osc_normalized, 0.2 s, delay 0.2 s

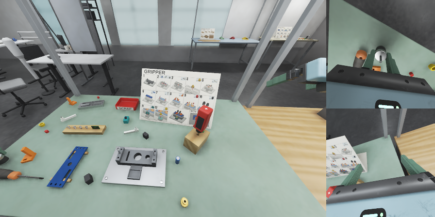R 518 -423 315, 71 -10 -70, -15 -99 0, 110. L 405 688 43, 0 0 -100, 99 17 0, 31. Base. Head 0 40. Camera 192 0 486, 76 0 -64, 0 -100 0

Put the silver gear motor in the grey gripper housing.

[0.000, 0.000, 0.000, 0.000, 0.000, 0.000, -1.00, 0.000, 0.000, 0.098, 0.000, 0.000, 0.000, 0.99, 0.000, 0.000, 0.000, 0.000, 0.000]
